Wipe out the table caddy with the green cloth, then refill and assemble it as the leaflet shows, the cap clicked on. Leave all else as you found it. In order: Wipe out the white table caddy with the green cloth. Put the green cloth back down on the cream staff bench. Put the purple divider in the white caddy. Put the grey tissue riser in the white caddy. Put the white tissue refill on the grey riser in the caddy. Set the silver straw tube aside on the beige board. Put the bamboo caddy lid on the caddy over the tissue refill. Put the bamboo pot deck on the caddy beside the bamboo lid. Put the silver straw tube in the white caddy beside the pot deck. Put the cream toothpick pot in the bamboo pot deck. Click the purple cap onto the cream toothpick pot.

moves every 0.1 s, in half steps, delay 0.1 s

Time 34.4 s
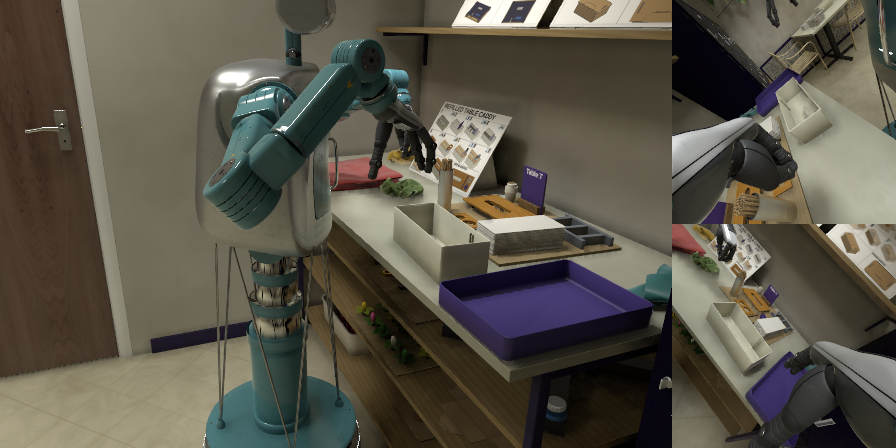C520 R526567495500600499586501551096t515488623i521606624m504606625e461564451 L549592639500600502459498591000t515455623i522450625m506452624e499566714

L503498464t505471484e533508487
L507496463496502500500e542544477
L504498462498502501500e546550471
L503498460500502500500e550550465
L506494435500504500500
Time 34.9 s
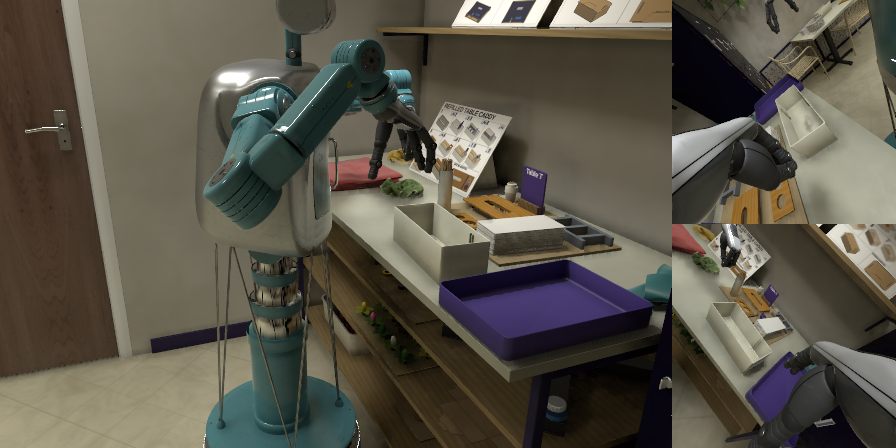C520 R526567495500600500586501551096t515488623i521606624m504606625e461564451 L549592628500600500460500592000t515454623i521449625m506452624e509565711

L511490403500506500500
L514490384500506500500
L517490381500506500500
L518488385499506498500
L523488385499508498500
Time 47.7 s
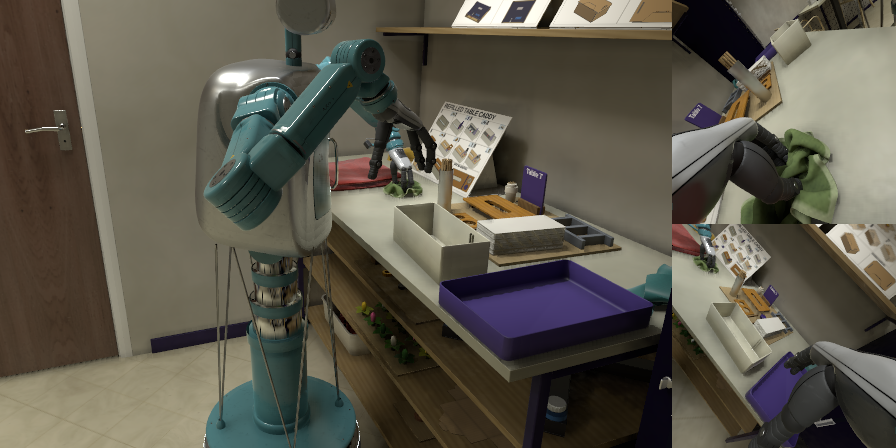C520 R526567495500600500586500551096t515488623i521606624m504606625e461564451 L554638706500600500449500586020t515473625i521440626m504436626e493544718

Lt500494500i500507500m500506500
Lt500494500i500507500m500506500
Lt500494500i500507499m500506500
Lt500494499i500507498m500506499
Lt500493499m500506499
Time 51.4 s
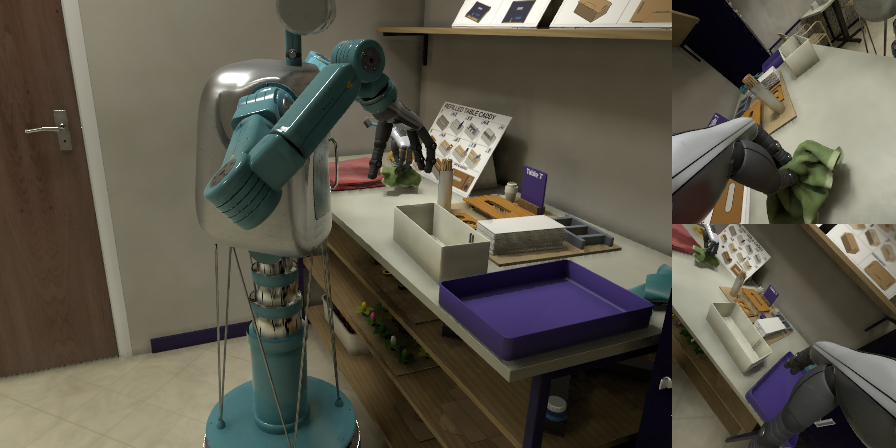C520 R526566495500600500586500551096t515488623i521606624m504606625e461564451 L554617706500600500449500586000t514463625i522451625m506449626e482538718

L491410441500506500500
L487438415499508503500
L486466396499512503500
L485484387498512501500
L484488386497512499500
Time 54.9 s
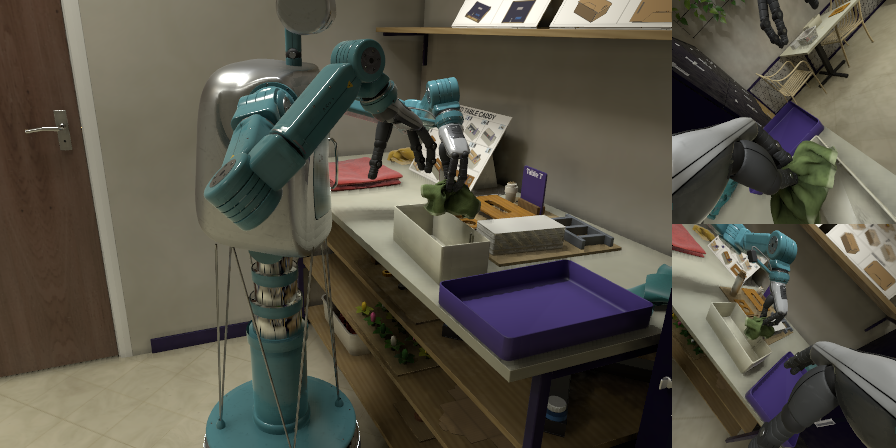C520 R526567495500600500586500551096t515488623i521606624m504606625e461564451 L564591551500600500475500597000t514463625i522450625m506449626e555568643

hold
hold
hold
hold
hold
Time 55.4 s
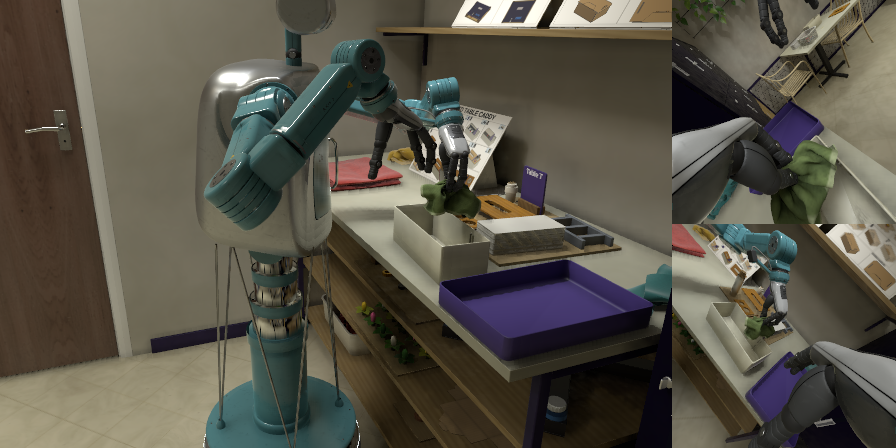C520 R526567495500600500586500551096t515488623i521606624m504606625e461564451 L564591552500600500475500597000t514463625i522450625m506449626e555568643

hold
hold
hold
hold
hold
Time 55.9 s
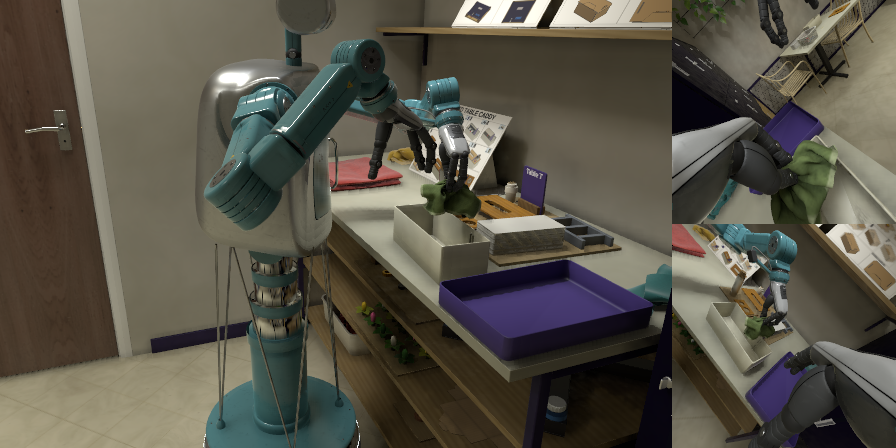C520 R526567495500600500586500551096t515488623i521606624m504606625e461564451 L564591552500600500475500597000t514463625i522450625m506449626e555568643

hold
hold
hold
L500528500501500502500
L497558499
L496586500
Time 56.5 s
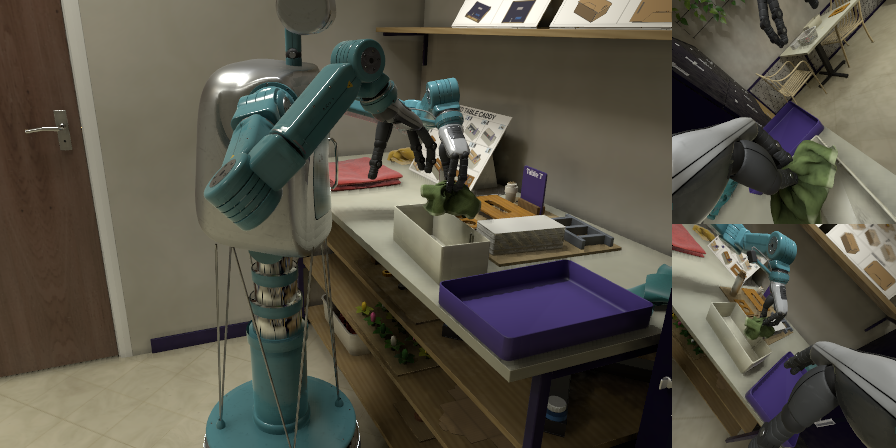C520 R526566495500600500586500551096t515488623i521606624m504606625e461564451 L564593551500600500475500597000t514463625i522450625m506449626e555569643

L493600499
L492610497
L490610497e476550510
L490606497e475544508
L493596499
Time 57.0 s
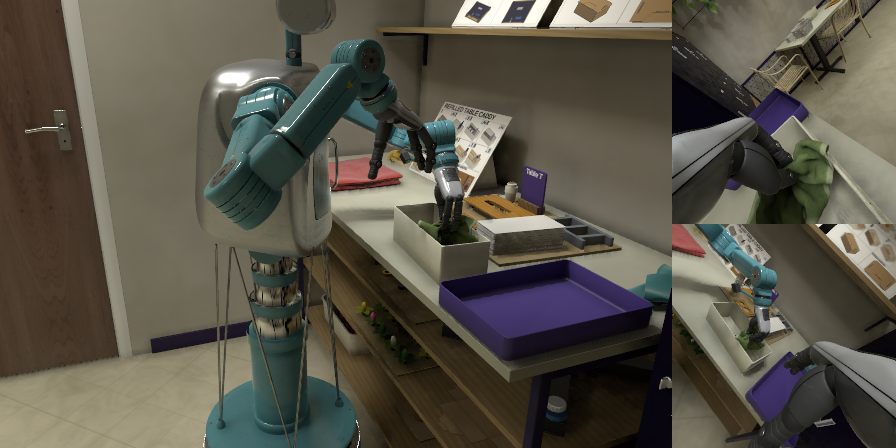C520 R526567495500600500586500551096t515488623i521606624m504606625e461564451 L562618551499600500475499597000t514463625i522450625m506449626e549582645

L493578499
L495558504
L493536526
L488518550
L483508569
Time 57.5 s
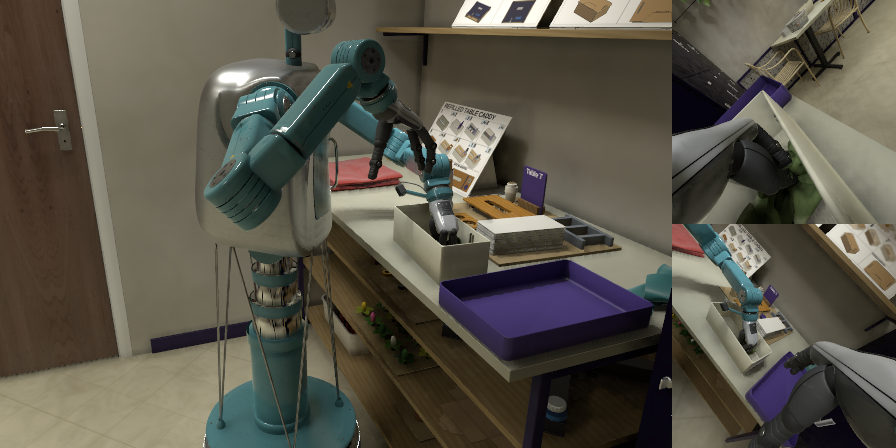C520 R526567495500600500586500551096t515488623i521606624m504606625e461564451 L560637552499600500475499597000t514463625i522450625m506449626e544590647

L479508577
L479506582
L479506582
L479506582
L481506581
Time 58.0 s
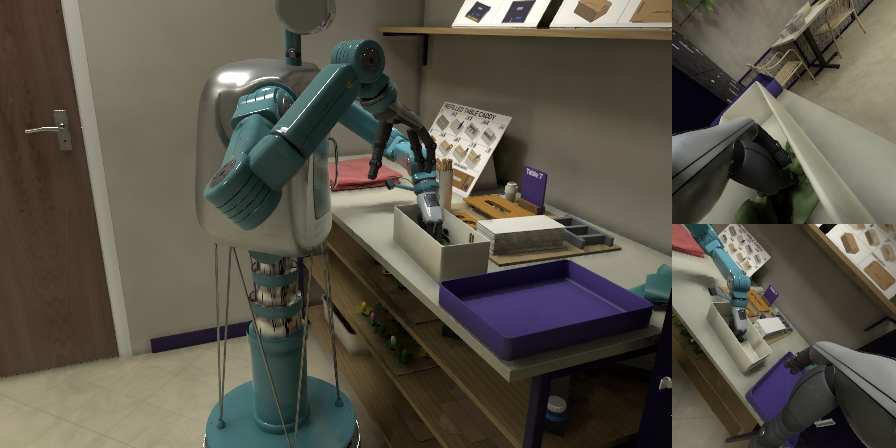C520 R526567495500600500586500551096t515488623i521606624m504606625e461564451 L555637571500600499475501597000t514463625i522450625m506449626e540590666

L494506576e479476571
L510506563
L526506516
L532506468
L532506435
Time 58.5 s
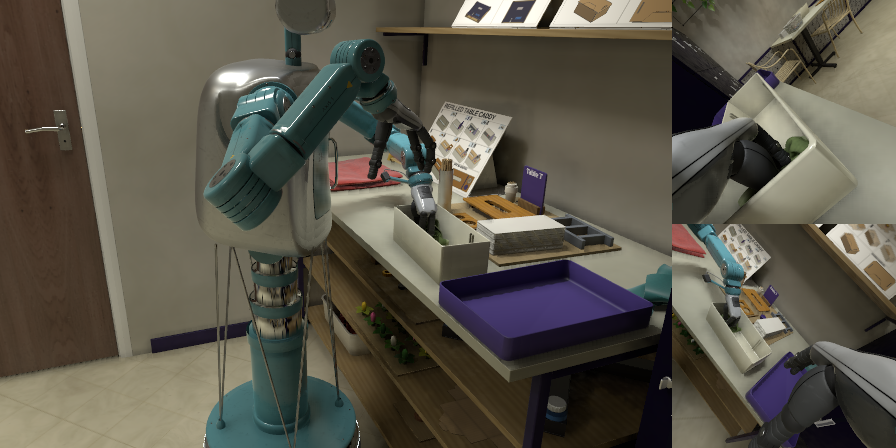C520 R526566495500600500586500551096t515488623i521606624m504606625e461564451 L555637586500600500475500597000t514463625i522451625m506449626e536585680

L526506425
L522506420
L520506421
L520506421
L520506421
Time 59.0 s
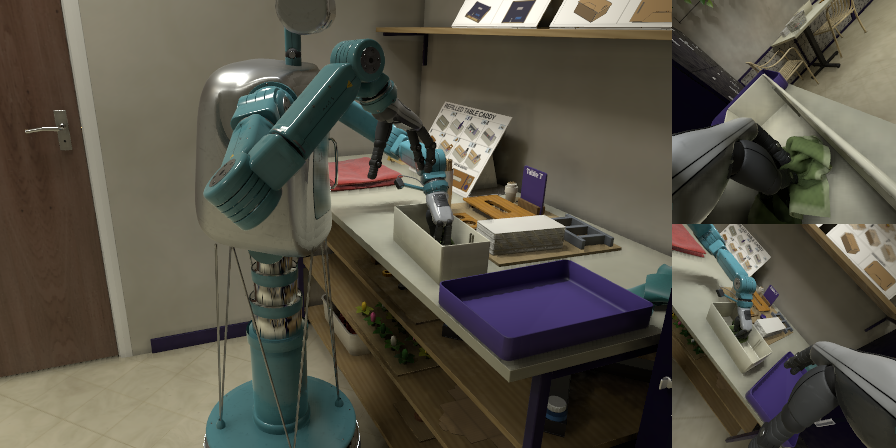C520 R526566495500600500586500551096t515488623i521606624m504606625e461564451 L562637567499600500475500597000t514463625i522451625m506449626e543588662

L520506421
L518506422
L501506428
L482506445
L471502492e497502499
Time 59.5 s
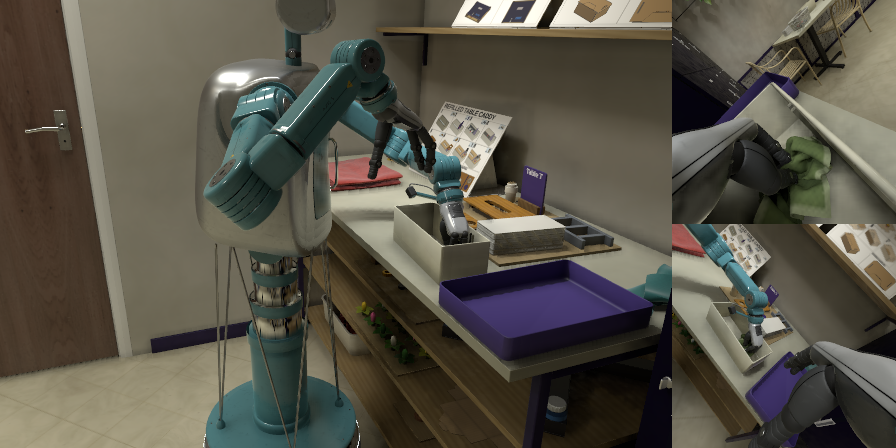C520 R526566495500600500586500551096t515488623i521606624m504606625e461564451 L566637548499600500475500597000t514463625i522451625m506449626e545588642

L471492535e500500543
L484454541e512484545
L497414520
L506388504500500500500
L507384501
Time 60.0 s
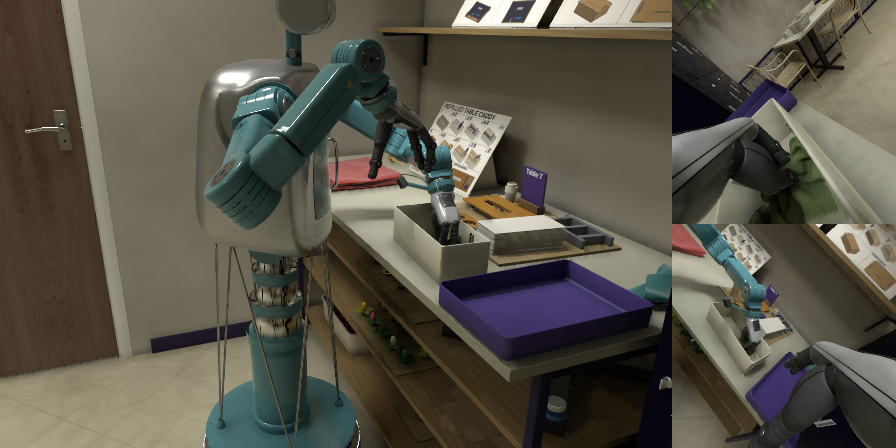C520 R526566495500600500586500551096t515488623i521606624m504606625e461564451 L561628551500600500475500597000t514463625i522450625m506449626e547586646

L507384501
L507390501
L506410500
L504434500
L503464501
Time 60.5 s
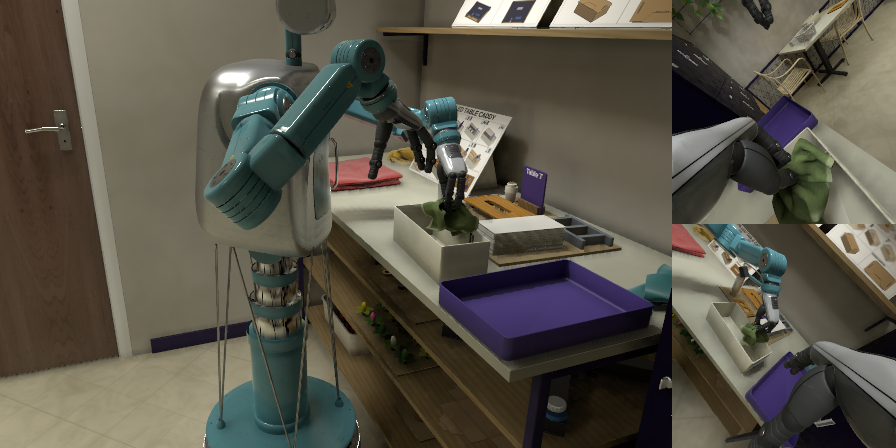C520 R526566495500600500586500551096t515488623i521606624m504606625e461564451 L563600551500600500474500597000t514463625i522450625m506449626e554572644

L500484500
hold
hold
hold
hold
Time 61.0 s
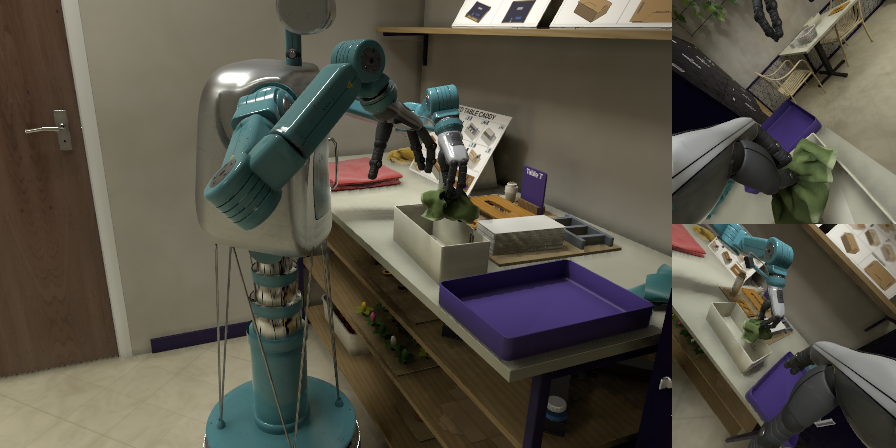C520 R526567495500600500586500551096t515488623i521606624m504606625e461564451 L563595551500600500474500597000t514463625i522450625m506449626e554570643

hold
hold
hold
hold
hold
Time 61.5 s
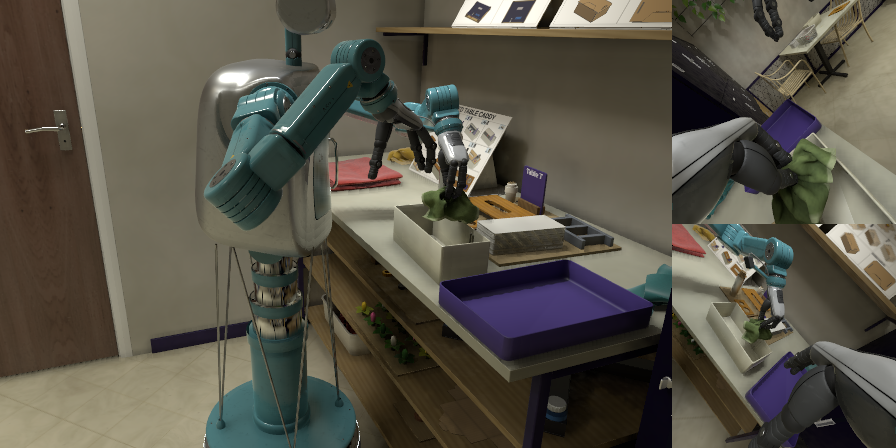C520 R526566495500600500586500551096t515488623i521606624m504606625e461564451 L563595551500600500474500597000t514463625i522450625m506449626e554570643

hold
hold
hold
hold
hold
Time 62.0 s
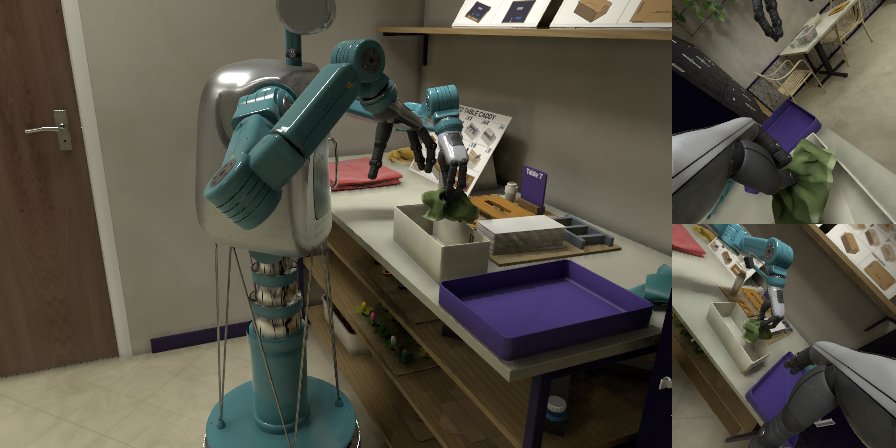C520 R526567495500600500586500551096t515488623i521606624m504606625e461564451 L563595551500600500474500597000t514463625i522450625m506449626e554570643

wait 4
L500472504
L497448514
L489442543
L483454576500498500500e503478566
L478476601e492490594
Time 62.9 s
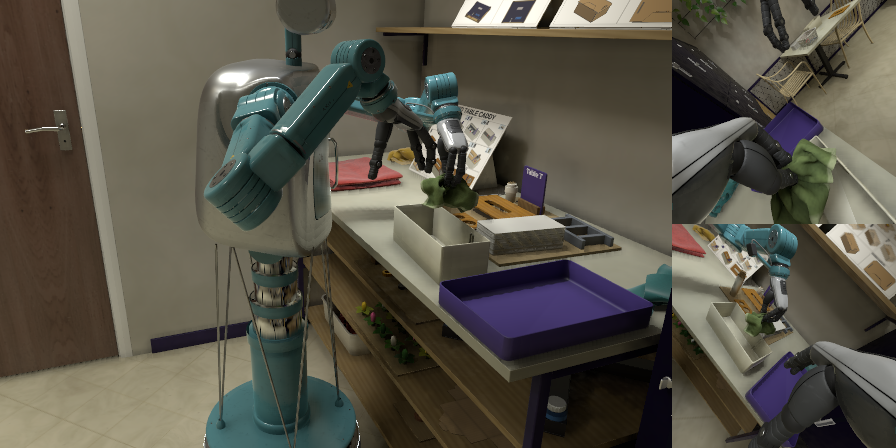C520 R526567495500600500586500551096t515488623i521606624m504606625e461564451 L562587555500600500474500597000t514463625i522450625m506449626e556566646

L476496611
L474508614501498502500
L473510614
L473512614
L474512614503498501500
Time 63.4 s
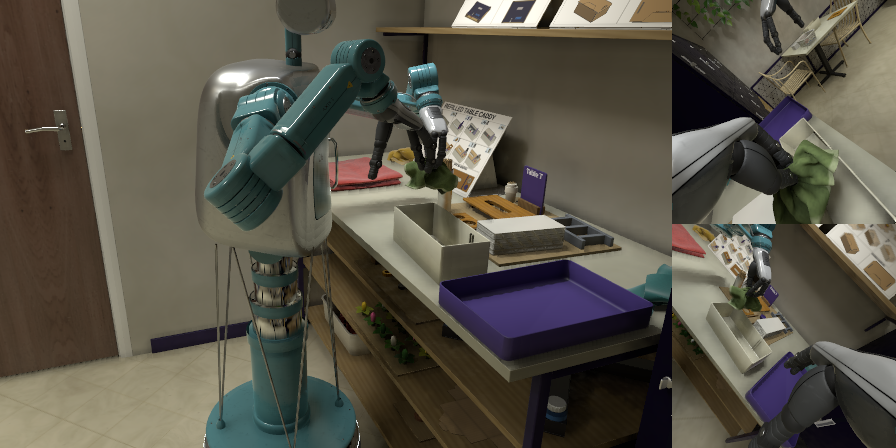C520 R526567495500600500586500551096t515488623i521606624m504606625e461564451 L556585583500600499472501596000t514463625i522450625m506449626e549566673

L476510613
L477510615501498502500
L482510615
L484510616501498502500
L489510617501494502500
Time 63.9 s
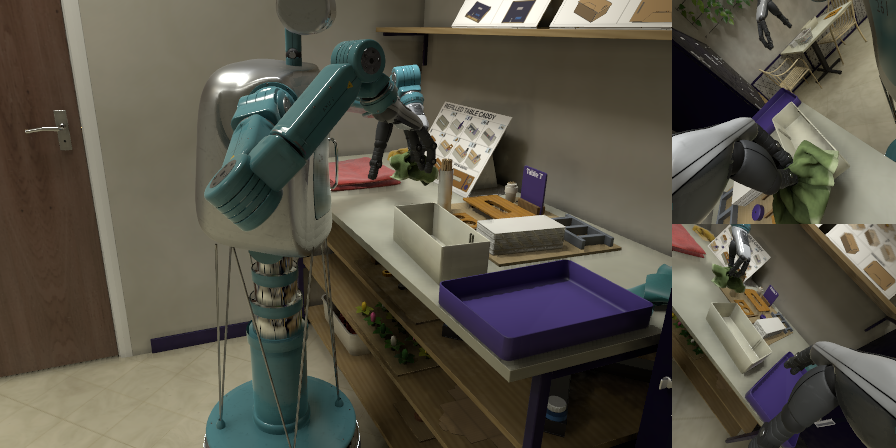C520 R526567495500600500586500551096t515488623i521606624m504606625e461564451 L550587612500600499471501596000t514463625i522450625m506449626e527562702

L492510615503490501500
L497510616502478499500
L499510617500466500500e362382521
L504510617501460502500
L508508617501458502500
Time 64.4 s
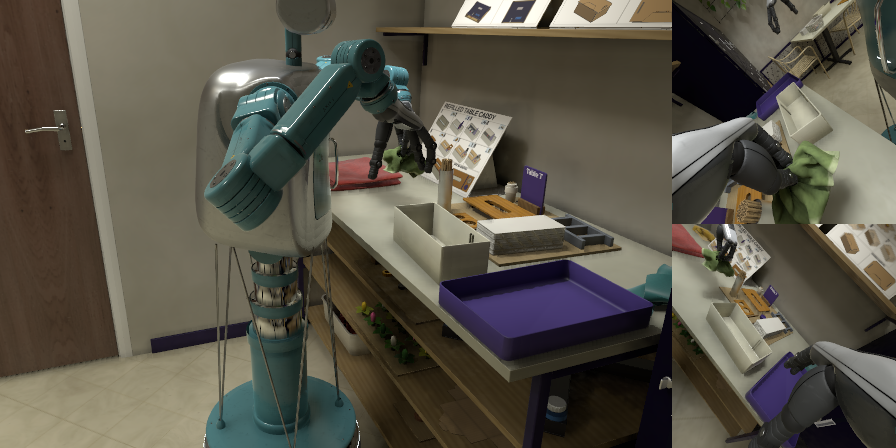C520 R526566495500600500586500551096t515488623i521606624m504606625e461564451 L548590642500600500457500590000t513463625i522451625m506449626e491537718

L510510617502458499500
L512510616502458499500
L516510614502458499500
L518510615501458502500
L518510615501460502500
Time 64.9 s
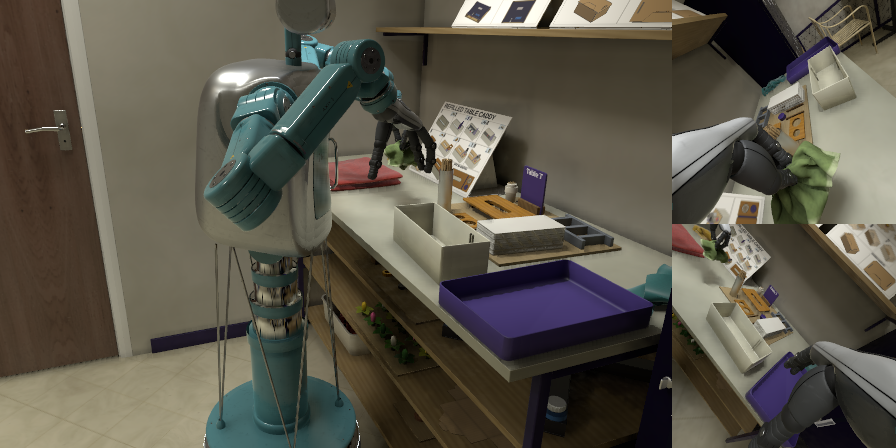C520 R526567495500600500586500551096t515488623i521606624m504606625e461564451 L551593673500600500426500568000t513463625i522451625m506449626e471524714

L516512614502460499500
L515526606502460499500
L514546594502462499500
L509576561502476499500
L505598528
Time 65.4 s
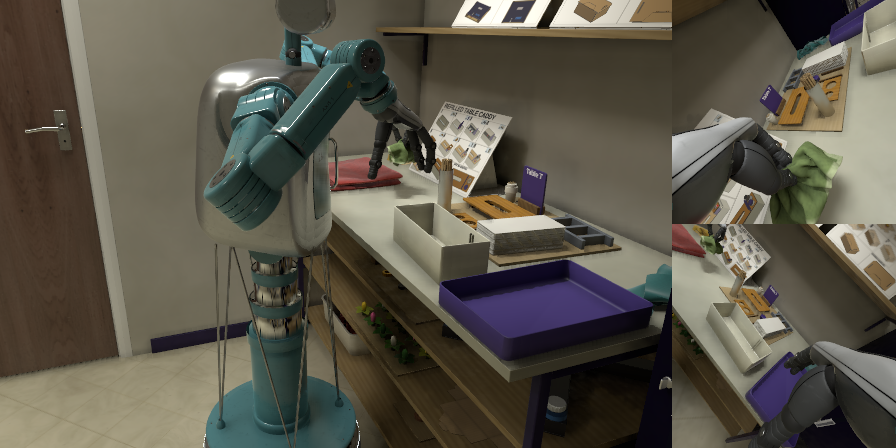C520 R526566495500600500586500551096t515488623i521606624m504606625e461564451 L555599701500600499407500538000t512463625i522451625m506448626e467524714

L501598508
L500584500
L499574498
L500570500
L500566500
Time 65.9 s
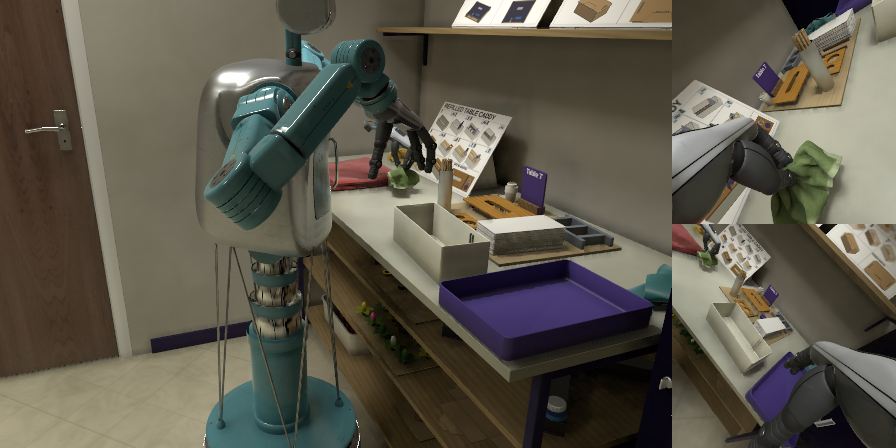C520 R526566495500600500586500551096t515488623i521606624m504606625e461564451 L555621704500600500406500534000t512463625i522451625m506448626e476531717

L500556500501500502500
L500534500
L500512500
hold
hold
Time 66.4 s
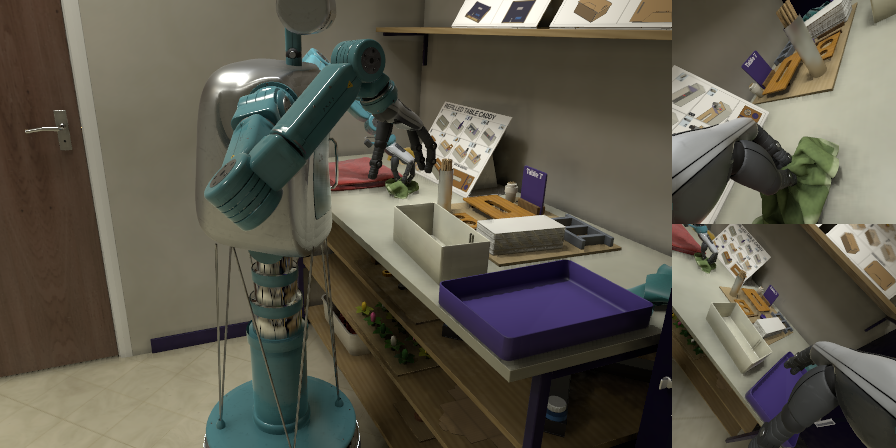C520 R526567495500600500586500551096t515488623i521606624m504606625e461564451 L556633705499600500406499534000t512463625i522451625m506448626e481537718

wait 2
Lt507467484i497519490m499510494
Lt504491496i499498499m498493499
Lt503519501i500474502m498475500
Lt503530500i500466500m499470500
Lt502533500i499468499m500475499
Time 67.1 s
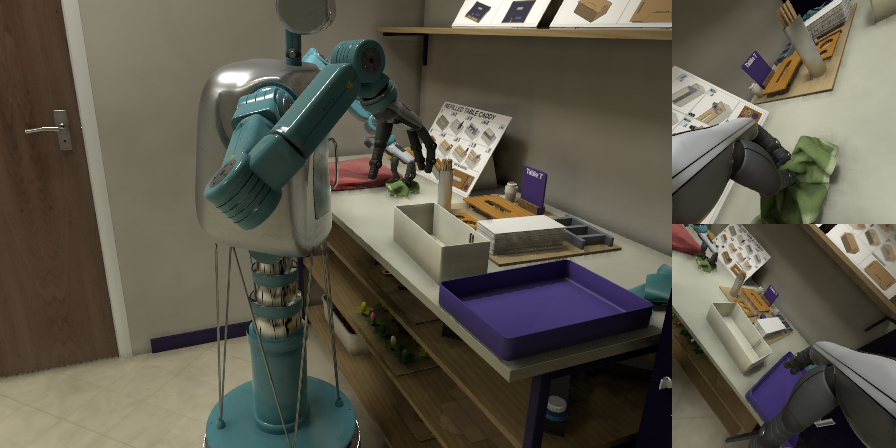C520 R526567495500600500586500551096t515488623i521606624m504606625e461564451 L555633705499600500406499534005t513462624i521445626m504440626e481537718

Lt500517499i499484498m500487499
Lt500505499m500496499
hold
L502486499t500499500
L504460499499500498500
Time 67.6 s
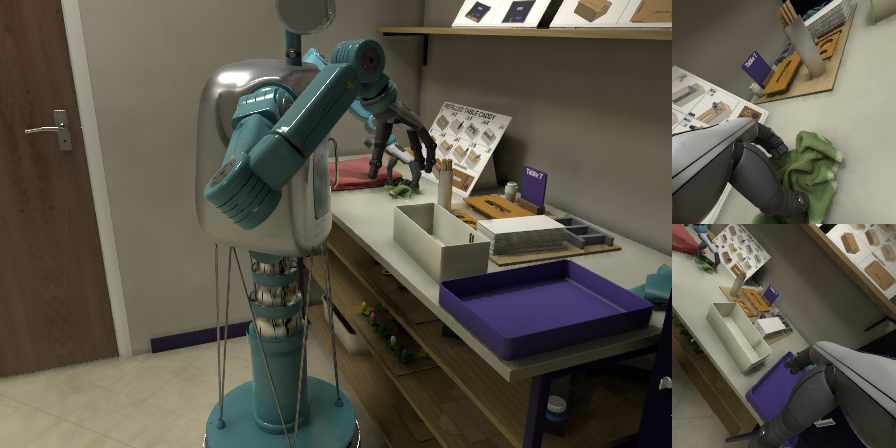C520 R526567495500600500586500551096t515488623i521606624m504606625e461564451 L555633705499600500406499534061t515491624i521415625m504415625e481537718

L521436487499498498500
L547426472499492498500
L572436458499488498500
L589454449499484496500
L596468444499484496500
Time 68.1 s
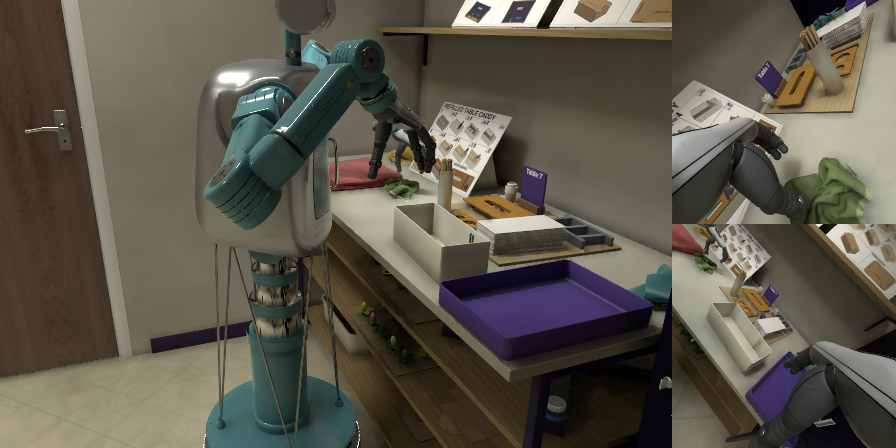C520 R526567495500600500586500551096t515488623i521606624m504606625e461564451 L564618700501600500404501530060t515491624i521415625m504416625e483530717

L599470445499482496500
L601468446498482494500
L601468445498482494500
L601470445500482496500
L599470445500482496500
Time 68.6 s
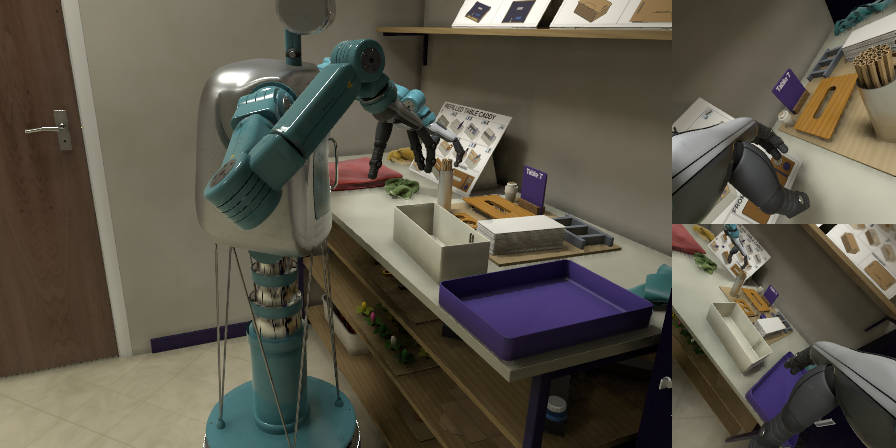C520 R526566495500600500586500551096t515488623i521606624m504606625e461564451 L590610685504600499401504515060t515491624i521415625m504416625e499545717

L599470445500484496500
L598470443500484496500
L600472443502484495500e599548430
L600470443501484493500e597526425
L600470443501484493500
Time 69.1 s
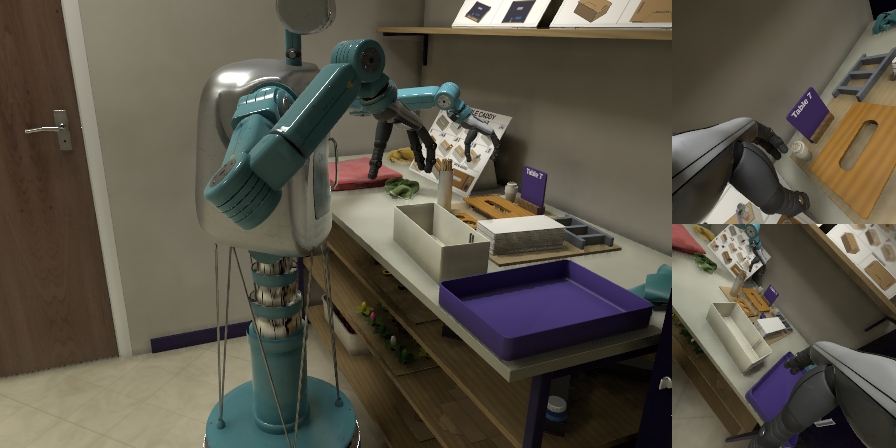C520 R526566495500600500586500551096t515488623i521606624m504606625e461564451 L616602671507600499400507499060t515491624i521415625m504416625e524565704

L598472443502484495500
L598472443502484495500
L598474443502484495500
L580492453502486495500
L551518471
